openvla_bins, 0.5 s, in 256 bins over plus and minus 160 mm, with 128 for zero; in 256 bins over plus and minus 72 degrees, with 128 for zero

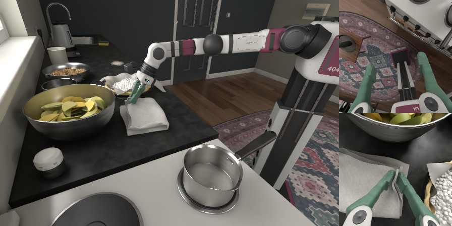R -151 -57 731, -51 82 28, -35 -49 80, 5. L 510 -24 263, -5 85 52, -95 -19 23, 100. Camera 398, 5 -85 -52

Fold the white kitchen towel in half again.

116 125 122 129 126 131 12 128 128 128 128 128 128 255
